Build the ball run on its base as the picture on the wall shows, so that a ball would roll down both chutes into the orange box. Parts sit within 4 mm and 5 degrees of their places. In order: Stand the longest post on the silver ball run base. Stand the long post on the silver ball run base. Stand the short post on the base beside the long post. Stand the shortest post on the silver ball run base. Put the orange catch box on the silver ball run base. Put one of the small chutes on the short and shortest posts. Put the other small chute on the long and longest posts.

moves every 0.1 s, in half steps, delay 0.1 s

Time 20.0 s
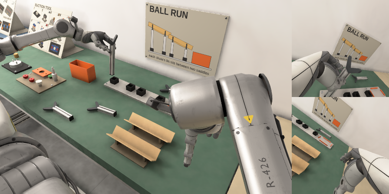C536 R535601339499600500560500580104t509490633i525612635m507613635r489613631e531577236 L461598483572550451446497416013t516464633i526435635m507434635r489453560e331593459

L496504495t504464483
L498500497498500497500t504464483
Lt504464483
Lt504464483
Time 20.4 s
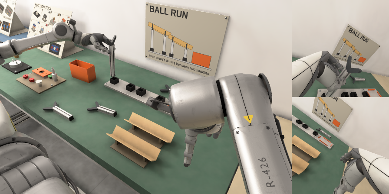C536 R535601339499600500560500580104t509490633i525612635m507613635r489613631e531576236 L460599482574545450446496416013t516464633i526435635m507434635r489453560e329597458

Lt504464483
Lt504464483
L499500498499500498500t504464483
L499502498t504464483
L498506501500502497500t504464483
L497508500502502496500t504464483
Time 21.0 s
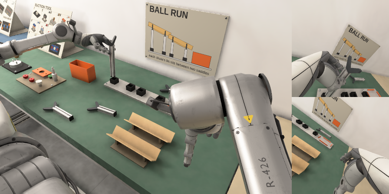C536 R535601339499600500560500580104t509490633i525612635m507613635r489613631e531576236 L460599482574545450446496416013t516464633i526435635m507434635r489453560e329597458

L497510500499502496500t504464483i496519492
L499508498499502496500t504464483
L499506498t504464483
Lt504464483
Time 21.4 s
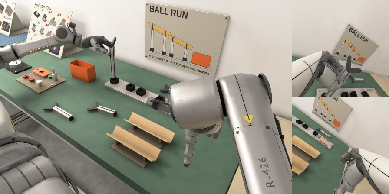C536 R535601339499600500560500580104t509490633i525612635m507613635r489613631e531576236 L460601482575542449444498417013t516464633i525435635m507435635r489453560e330601457

Lt504464483
Lt504464483
Lt504464483
Lt504464483
L500498500t504464483
L503498500t504464483
L503498500t504464483
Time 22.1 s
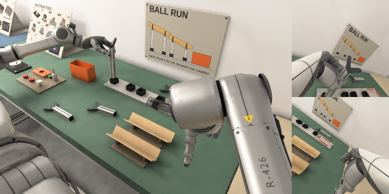C536 R535601339499600500560500580104t509490633i525612635m507613635r489613631e531576236 L460602482575542449444497417013t516464633i525435635m507435635r489453560e330602457

Lt504464483
L499502498t504464483
L499504498t503464483
L497506500t503464483
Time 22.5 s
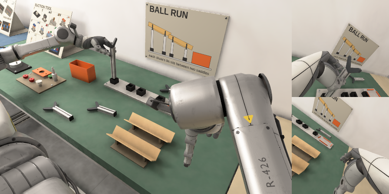C536 R535601339499600500560500580104t509490633i525612635m507613635r489613631e531576236 L461602483575542449444497417013t516464633i525435635m507435635r489453560e330602457

L497508500t503464483
L499508498t503464483
L499506498t503465483
Lt503465483
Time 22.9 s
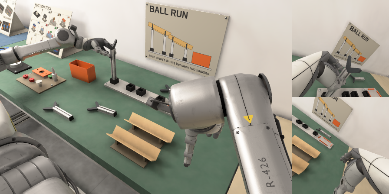C536 R535601339499600500560500580104t509490633i525612635m507613635r489613631e531576236 L461604483575542449444497417013t516464633i525435635m507435635r489453560e330603457

Lt503465483
Lt503465483
Lt503465484
L498500497502500499500t503465484
L495502496505502496500t503465484
L495506496t503465483
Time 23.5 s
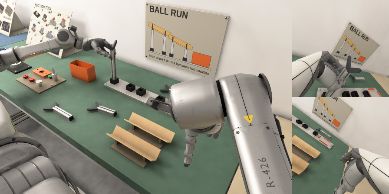C536 R535601339499600500560500580104t509490633i525612635m507613635r489613631e531576236 L461605482575542449444498417013t516464633i525435635m507435635r489453560e330604457

L496508498t503465483
L499510498t503465484
L499510498t503465484
L499510498t502465484
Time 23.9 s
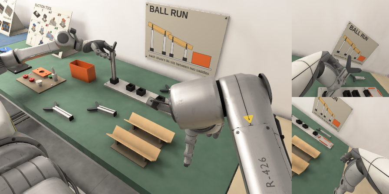C536 R535601339499600500560500580104t509490633i525612635m507613635r489613631e531576236 L461607482575542449443500417013t516464633i525435635m507435635r489453560e330606456

L499508498t502465484
L499506498t502465484
L498506497t502465484
L498504497t502465484
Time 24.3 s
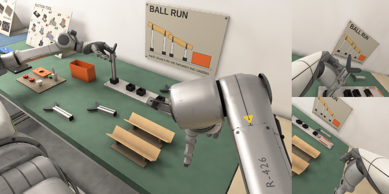C536 R535601339499600500560500580104t509490633i525612635m507613635r489613631e531576236 L461609482575542449444500417013t516464633i525435635m507435635r489453560e330608456

L499504498t502465484
Lt502465484
Lt502465484
Lt502465484
L499506498t502465484
Lt502465484
L499510498500500500500t502465484
